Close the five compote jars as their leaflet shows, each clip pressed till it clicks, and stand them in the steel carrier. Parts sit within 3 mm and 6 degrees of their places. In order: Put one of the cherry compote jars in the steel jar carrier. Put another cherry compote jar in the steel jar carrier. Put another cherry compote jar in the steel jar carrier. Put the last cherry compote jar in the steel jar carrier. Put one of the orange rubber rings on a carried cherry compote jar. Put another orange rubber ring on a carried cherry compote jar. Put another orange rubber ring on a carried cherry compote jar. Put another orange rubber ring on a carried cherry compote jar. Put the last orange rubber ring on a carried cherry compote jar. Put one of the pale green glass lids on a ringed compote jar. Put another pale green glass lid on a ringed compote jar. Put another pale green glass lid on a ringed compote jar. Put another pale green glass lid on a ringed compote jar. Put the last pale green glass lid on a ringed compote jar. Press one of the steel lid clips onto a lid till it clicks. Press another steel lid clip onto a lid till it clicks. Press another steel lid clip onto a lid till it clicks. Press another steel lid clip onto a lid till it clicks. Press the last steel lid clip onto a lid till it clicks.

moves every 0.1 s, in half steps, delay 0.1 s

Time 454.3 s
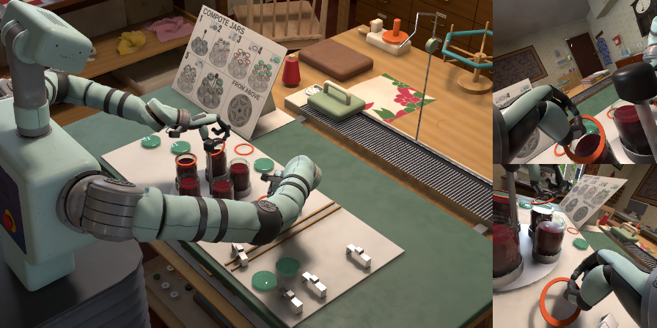C537 R510788600458591505511500599000t515530590i516543591m505537556e501732510 L478766634557581485424545452000t515470591i517457592m506463556e366731649

Lt500501500i500499500
L498498498t500502500
L498492500t500503500i500497500
L498486500t500506500i499491500m500501503
L500480500t499506500i498490500m500501504
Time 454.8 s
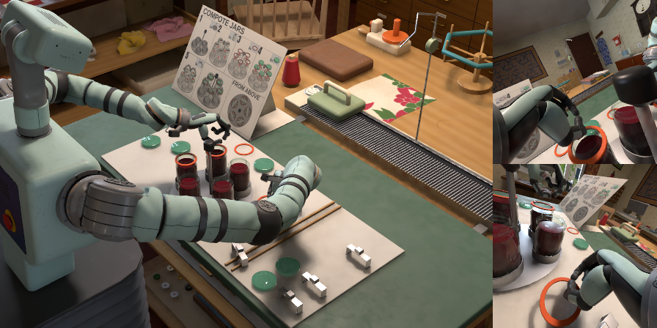C537 R510788600458591505511500599000t515530590i516543591m505537556e501732510 L478765634557581485424545452000t515472591i516456592m506463556e365731649

L502476500t499503500m500500505
L500482498
L498490498m499500503
hold
hold
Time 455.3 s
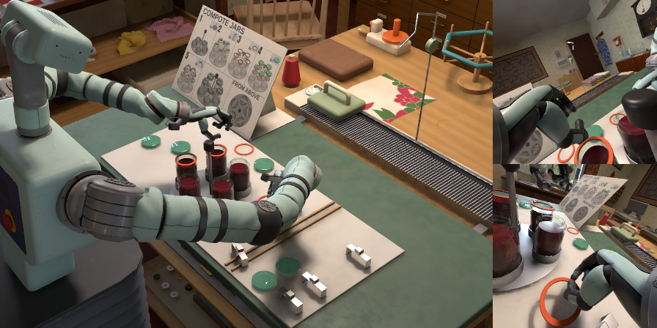C537 R510788600458591505511500599000t515530590i516543591m505537556e501732510 L478760634557581485424545452009t514476591i515446592m506463561e366727650

hold
R500480500504500500500 L502496504498494502500e508488503
R498458500508500499500 L505492511496488504500
R488436497514500500500 L508500521495482507500
R474420497520500500500 L511512529495476509500
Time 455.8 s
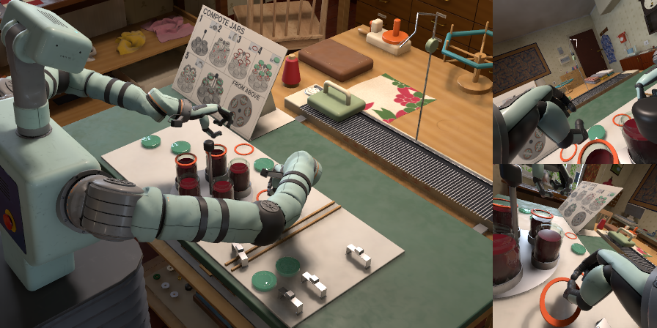C537 R509782600459591509511495599000t515530590i516543591m505537556e502730507 L479759636556582487426542447009t514476591i515446592m505464562e367726651

R458416495522498501500t500503498 L512520536493470509500
R444422494524498501500t501504498 L512522538493468509500
R424446495526500501500i501497498m500500499e511488457 L510526539491468509500
R410470498524500501500t501505497i501496498m500501498 L512526540491468509500
R418490497520498502500 L510526537491468509500
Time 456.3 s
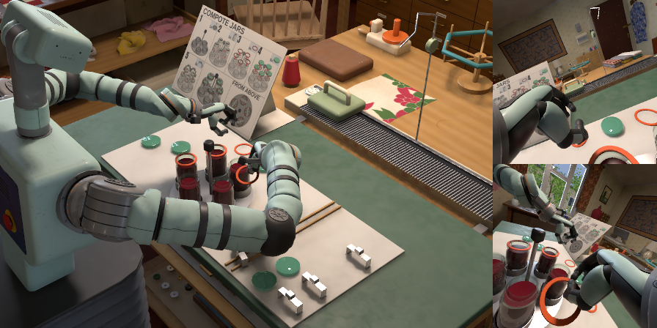C537 R494763600460587528510474596000t515530590i516543591m505537555e507725494 L482765647551586495441530425009t514476591i515446592m505464562e374729649

R436502497516498502500t501506497i501495497m500501498 L510528537491468507500e534508488
R456508499510498501500t500506497 L510530535489468507500
R472508499506500501500t500507497i500494497 L510528535489468507500
R486504498504500502500t500505498i500496498 L510528537489468505500
R494502499t500503499i500497499m500499501 L510530537487466505500
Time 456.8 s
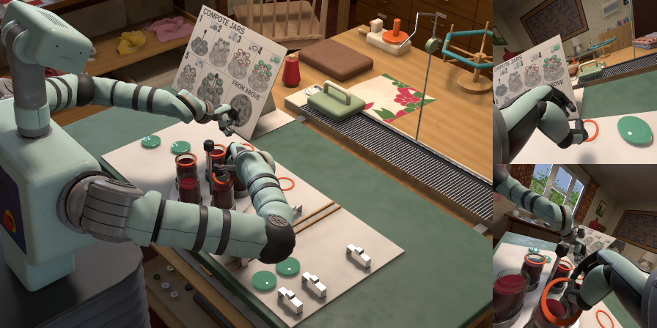C537 R481763600459583537510463593000t515530590i516544592m505538553e506727491 L486773658546589500465518408009t514476591i515446592m505464562e383732645

Rm500499502 L510530537487466505500
L510528537490468503500
Rm500500502 L510528535488468503500
L510526533488470501500
L509522527492474501500
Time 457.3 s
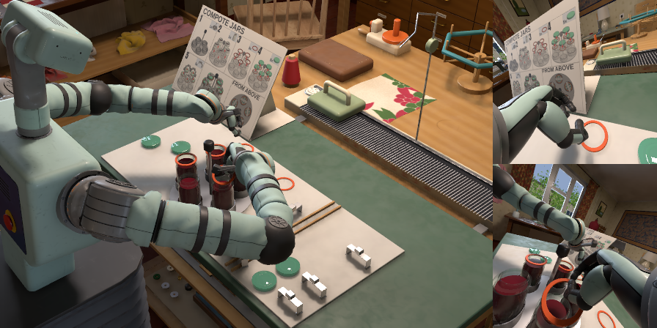C537 R481763600458583537510463592000t515530590i516543592m505537555e506727491 L489780668542591502494505400009t514476591i515446592m505464562e394735638

L506516521494480501500
L504512515496488500500
L503510508498492500500
L500504504
hold
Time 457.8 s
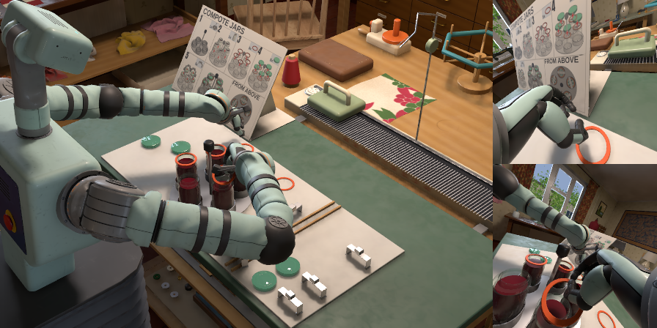C537 R481763600458583537510463592000t515530590i516543592m505537556e506727491 L491784673541591503508499400009t514476591i515446592m505464562e402734633

hold
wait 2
R492512497514500500500 L498526500
R488522497526498499500 L498548502
R492522497520500498500t501503498i500497497 L496546500
R498516500i500497498 L498536498
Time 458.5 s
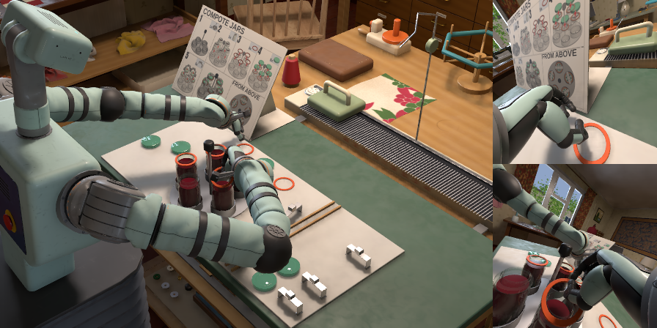C537 R480765600458579545509454589000t515530590i516543592m505537556e504733489 L491789673541591503508500400009t514476591i515446592m505464562e404736631

R498508504t501503499 L498530500
R499504506 L496524500
R499504508496500502500 L496512498
R499504508494500501500 L498504498
R498502504496500500500
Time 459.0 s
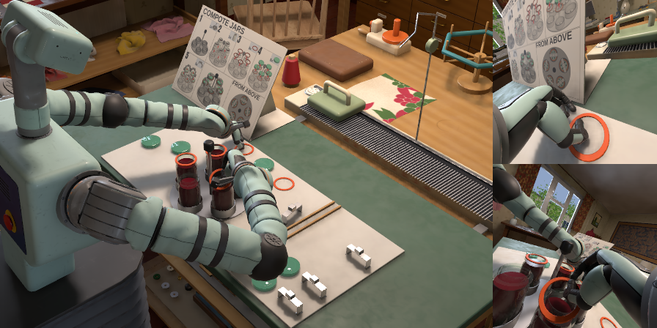C537 R480767602458578547510453588000t516530590i516543592m505537556e503736490 L490796673541591503508500400009t514476591i515446592m505464562e405738628

hold
R500500500498500500500
hold
hold
hold
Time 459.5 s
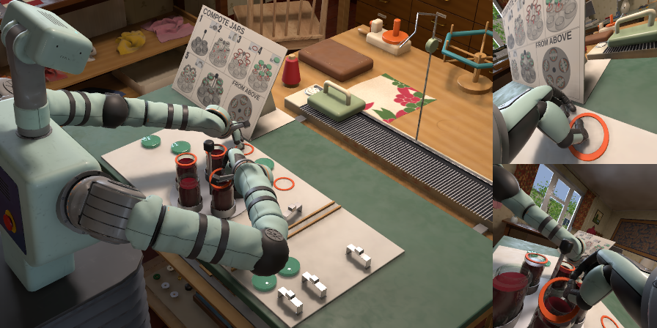C537 R480767602458579545510455589000t516530590i516543592m505537556e503734491 L490796673541591503508500400009t514476591i515446592m505464562e406738627

hold
R496500502
hold
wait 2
R498500500t500502499i500498499 L498506500t500495500i500505500
Rt501500500i500499500 L498508500i501505500
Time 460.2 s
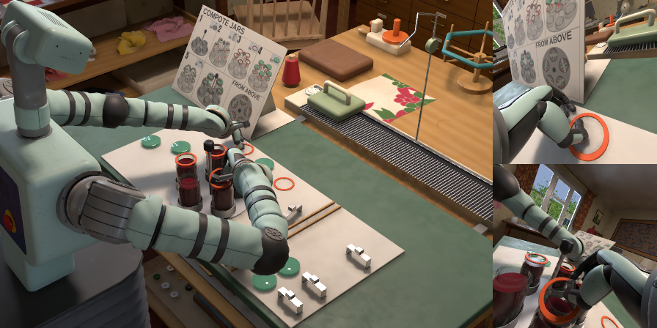C537 R480767603458579545510455589000t516530590i516543592m505537556e504734491 L490796673541591503508500400009t514476591i515446592m505464562e406738627

R498500500t500499500i500501500 Li501505500
R498500500t500498500i500502500 Li501505500
R500494502t500497500i500503500 Li500505500
R500488502t500497500i499504500 Li500505500
R498480500t499492501i498510500m500500502 Lt499498500i500505500
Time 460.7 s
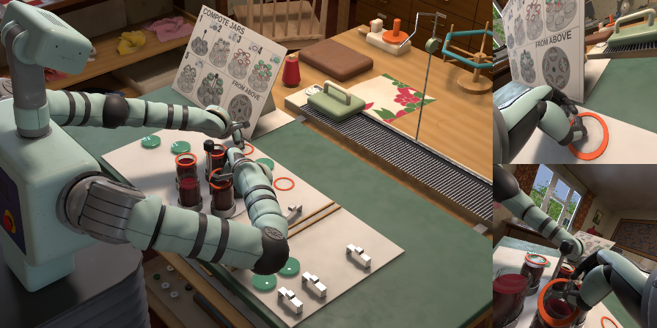C537 R480766603458579545510455589001t516527591i516545592m505537556e504734491 L490797673541591503508500400000t515471590i516453592m505464562e406738627

R498474498t499492501i499509500m500499504 Lt499497500
R500480500t499495500 Lt499496500
R498490500t500502499m500500504 Lt499500500
Rt500505499m500500503 Lt500497499i501503498m500500499
L498506500t500495497i501506496m501500497
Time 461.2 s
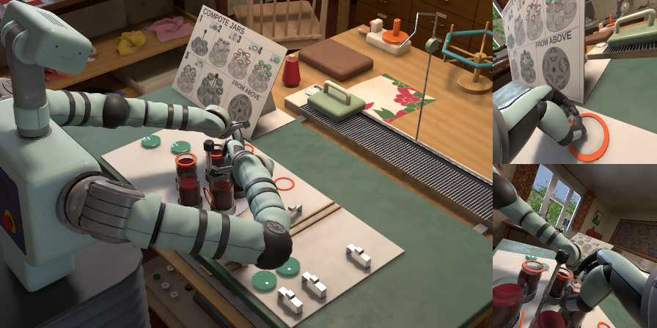C537 R480761602458579545510455589013t515520591i515555592m505536560e505730491 L490796673541591503508500400000t515470590i516456592m505464562e406738627

L498500500
L498490502t500494497m500500497e495490509
R498500500 L498478500t500495498m500500497e492486515
L498468500t500497499i501503499
L498460500m500500497
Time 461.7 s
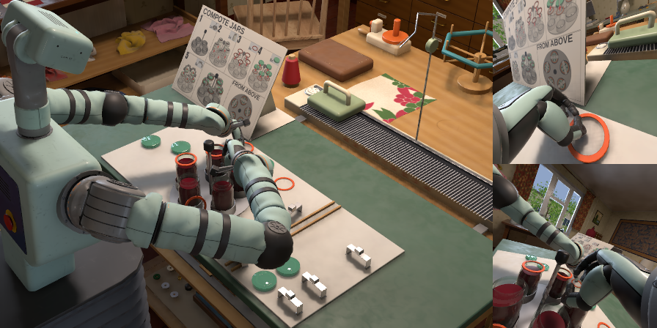C537 R480761603458579545510455589009t515524591i515555592m505536562e505730491 L490794673541591503508500400000t515470590i516456591m505464558e405737629

L496456500
L498472498m500499499
L498492500
hold
hold
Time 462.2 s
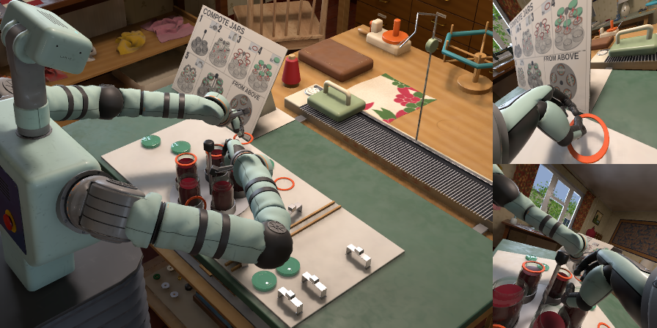C537 R480761603458579545510455589009t515524591i515555592m505536562e505730491 L490786673541591503508500400000t515470591i517457592m506463556e402735633

L498500498
Rt500498503i499503504m500500504
Rt500489511i499514512m499502518
Rt501475514i501526513m498520536
Rt499472510i502527508m498547538
Rt499477503i504520500m499545525
Rt498488498m500534508
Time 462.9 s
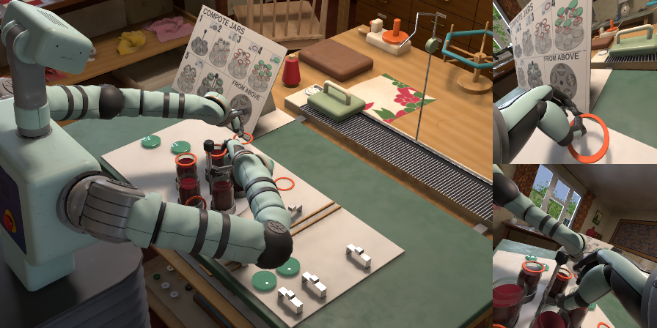C537 R480761603458579545510455589051t515503605i515580606m503553597e505730491 L490786673541591503508500400000t515470591i517457592m506463556e402735633

Rt498494498i502504499m500517500
hold
Rt499499500i500499501m500500499
R498494498500502502500t500505501i500489501m500492500
R499480494495506506500t500511501i500485501m500488500
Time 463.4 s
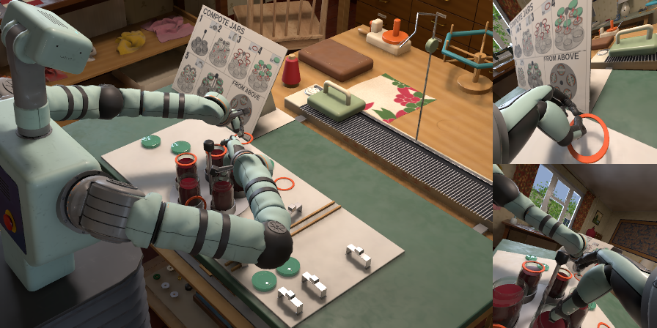C537 R480761603458579545510455589081t512490603i518589604m503589605e505730491 L490786673541591503508500400000t515470591i517457592m506463556e402735633

R498476480491512511500t500515501i500489500m500487500
R494480465488518515500t500512500i500490500m500488500
R496490451488522519500t500511500i500488500m500488500
R499502441489524523500t500512500i500488500m500488500
R491510441489524523500t500512500i500489500m500488500
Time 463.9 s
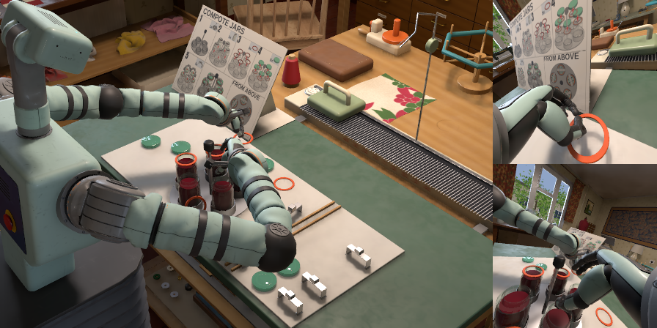C537 R480756595455578544526464590051t513507605i517570606m503570605e506727484 L490786673541591503508500400000t515470591i517457592m506463556e402735633

R478512445489524523500t500511500i500489500m500488500
R465512456491524525500t500510500i500495500m500495500
R454512466493526525500t500503500i500495500m500495500
R450518476495526524500t500504500
R451524484497526524500t500503499i500496499
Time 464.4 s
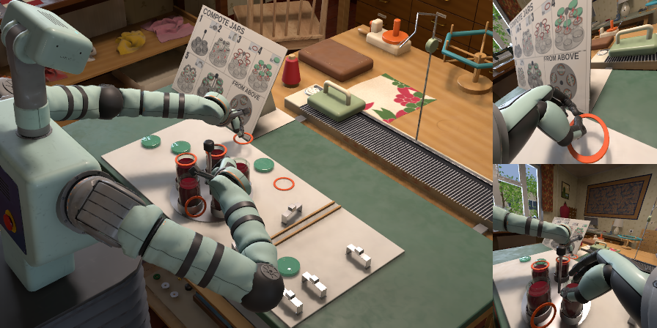C537 R473758582449571549554481582023t512521605i517557606m503557605e499739470 L490786673541591503508500400000t515470591i517457592m506463556e402735633

R457532489497526524500t501509498i500493498m500497499
R469542490499526524500t500502500i500498500m500499500
R477550489501528524500i500502500m500501500
R479554492501528524500i500503501m500501500
R483556494503528523500
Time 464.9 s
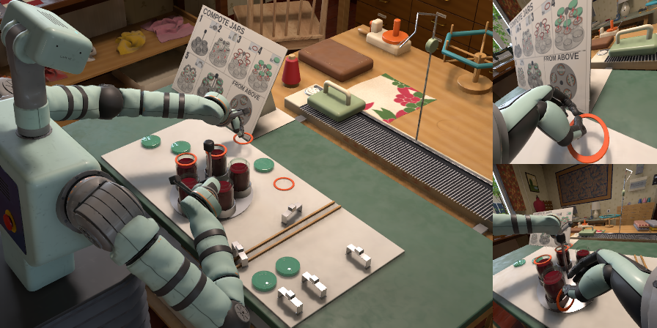C537 R463768579448560561575498566015t513526604i517552605m503554605e482760466 L490786673541591503508500400000t515470591i517457592m506463556e402735633

R488556497504528521500e417548484
R492550497504524519500
R494540497504518515500
R496528498503514510500
R498518500501510506500
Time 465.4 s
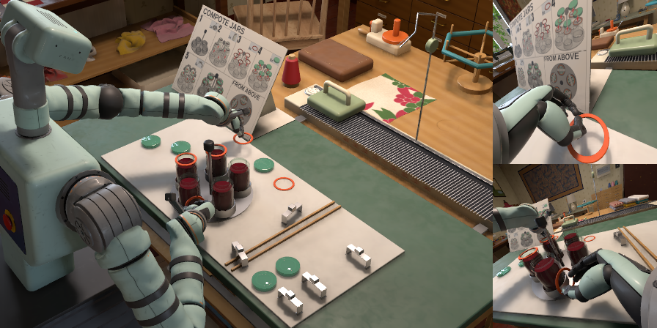C537 R460781578454548575588512547017t513525605i517554605m503554605e461772462 L490786673541591503508500400000t515470591i517457592m506463556e402735632

R498510500
hold
R498502498
hold
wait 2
R490510517502506502500
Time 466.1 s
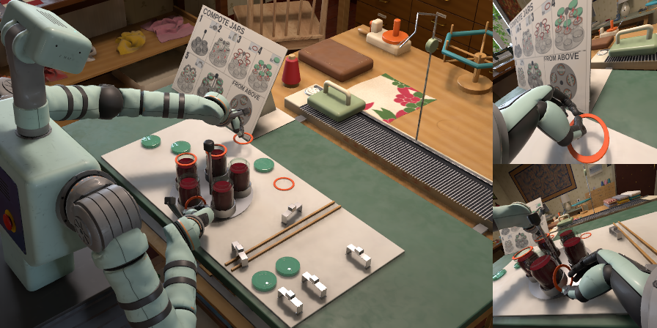C537 R460783578456546577589514543017t513525605i517554605m503554605e457774462 L490786673541591503508500400000t515470591i517457592m506463556e402735632

R480520532504510502500
R478522532
R483518526
R488512519
R490508513
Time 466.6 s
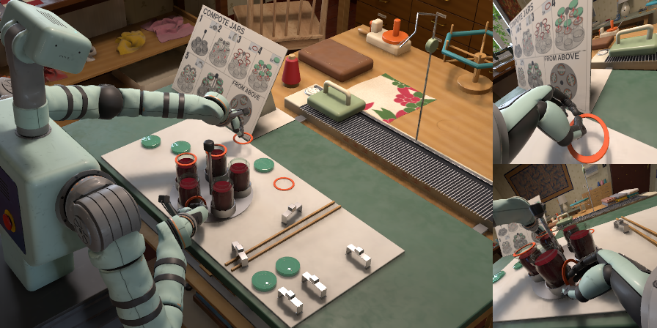C537 R456787586459544580591514539017t513525605i517554605m503554605e449778469 L490786673541591503508500400000t515470591i517457592m506463556e402735632

R495506506
hold
Ri500501500
Ri501501500
hold
Ri501502500
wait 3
R500502498t500506500i500497501m500496501
R500500498
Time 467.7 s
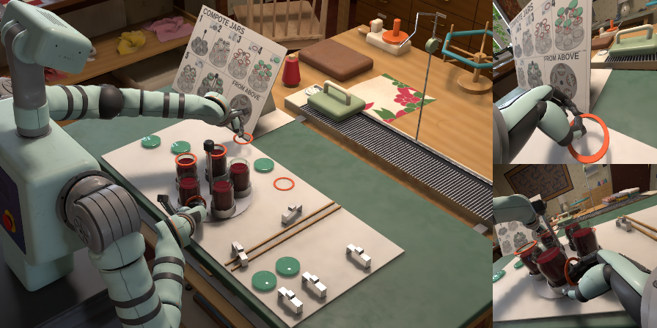C537 R455788587459544580591514539017t513525605i518554605m503554605e448778470 L490786673541591503508500400000t515470591i517457592m506463556e402735632

R498500498i499496500m500495500
Rt500505500i499493500m500494500
Rt500505500m500494500
Rt500505500i500494500m500494500
Rt500503499m500498499
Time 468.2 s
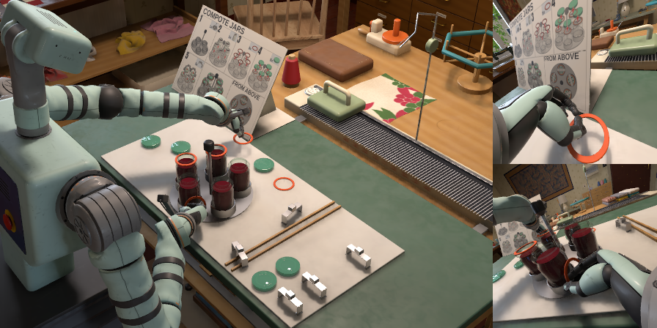C537 R455788587459544580591514539004t513531605i517547606m503548607e448778470 L490786673541591503508500400000t515470591i517457592m506463556e402735632

Rt501507497i500496498m500497498
Rt501512495i500494497m500496497
Rt501513495i500493497
hold
Ri499494498m501495498
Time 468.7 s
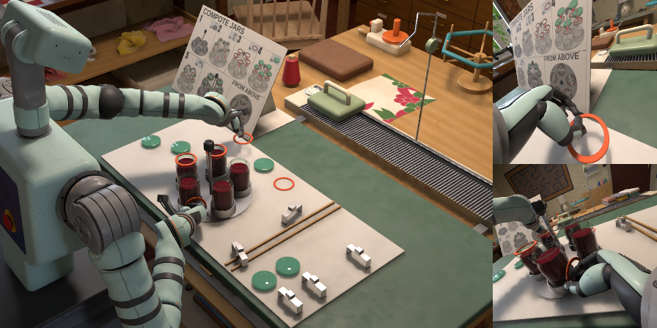C537 R455788587459544580591514539001t513532604i518545605m503547606e448778470 L490786673541591503508500400000t515470591i517457592m506463556e402735632

R500500498
R503496494
R501490490
R498484486e509496489
R498476482
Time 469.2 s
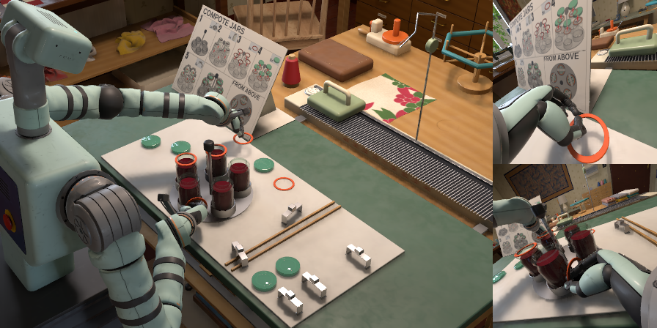C537 R456786585459544580591514539001t513533604i518545605m504547606e448778469 L490786673541591503508500400000t515470591i517457592m506463556e402735632

R498468480
R500472482
hold
R498498498
hold
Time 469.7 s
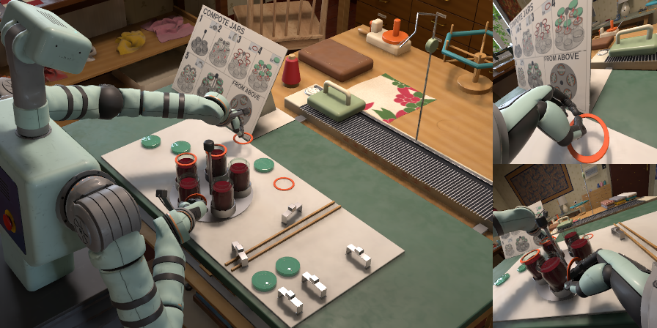C537 R456780581459544580591514539001t513533604i517545605m504547606e450777466 L490786673541591503508500400000t515470591i517457592m506463556e402735632

hold
R500496498498500500500
R500488498494498499500
R500482500486496498500
R500476500478494497500
R502470502472490497500e548494552
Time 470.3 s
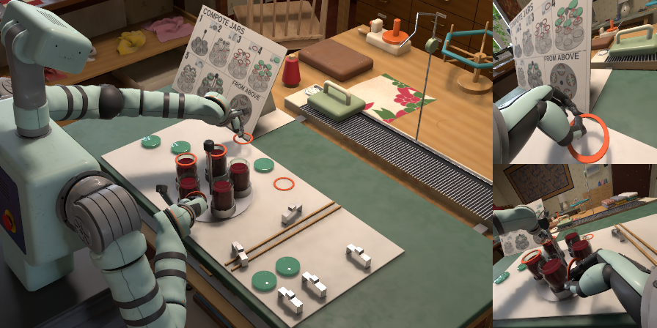C537 R456777581458549576590516540001t513533604i517545605m504547606e453777468 L490786673541591503508500400000t515470591i517457592m506463556e402735632

R502468504468488496500e553490568
R504466504466488496500e547488578
R504464504466486496500
R501464506466486494500
R503466508466486494500
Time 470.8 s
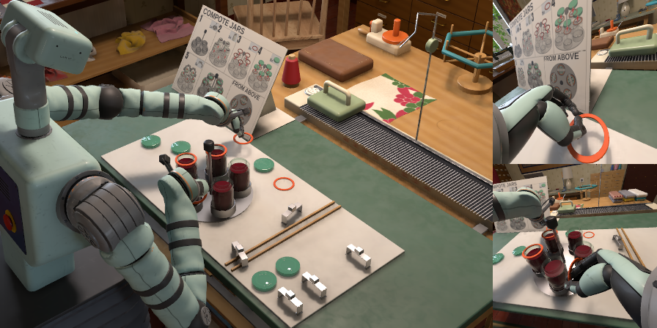C537 R457769581452569554587526543000t513533604i517545605m504547606e465774486 L490786673541591503508500400000t515470591i517457592m506463556e402735633

R507468509466484494500
R511468511466484494500
R515470514468484494500e575426567
R516472516468482494500e591406553
R520478516468482494500e584396544
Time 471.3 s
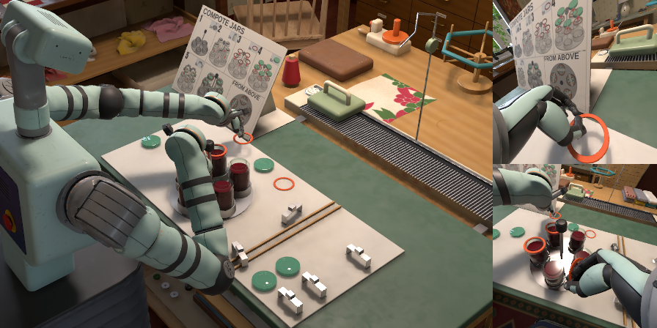C537 R459760584451584523582535546000t513533604i517545605m504547606e479762507 L490786673541591503508500400000t515470591i517457592m506463556e402735633

R524482517468484494500e568398540
R526484517470482495500e550406538
R524488519470480495500e534414538
R524492519473482493500e520420539
R524496519473482493500e510430539
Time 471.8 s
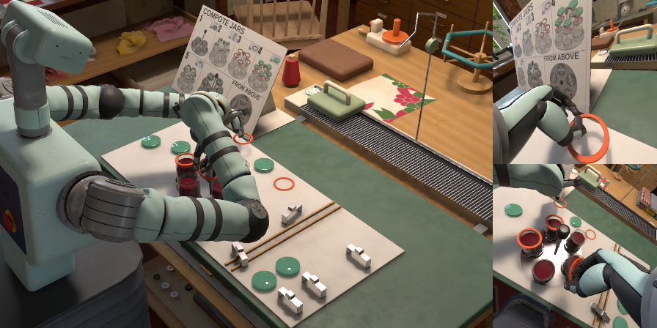C537 R466754588455589489576544548000t513533604i517545605m504547606e495736519 L490786673541591503508500400000t515470591i517457592m506463556e402735633

R524500519473480493500e499444542
R522506521473478493500e491454543
R520510520475480493500e485460543
R518516516475480493500e479470540
R511518509481482494500e480478532
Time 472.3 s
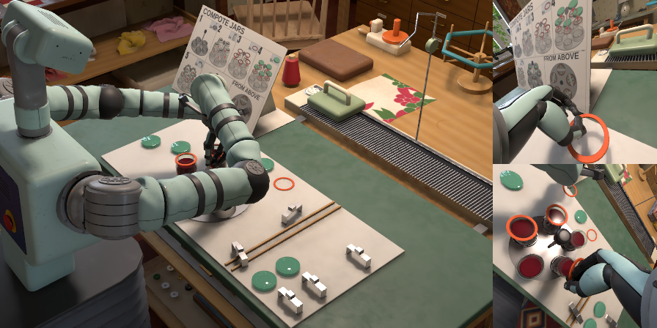C537 R473755593465584458570553548000t513533604i517545605m504547606e494720530 L490786673541591503508500400000t515470591i517457592m506463556e402735633

R506518505487486494500e485484522
R504514500490492497500e490490515
R500510498494496497500
R498506498
hold
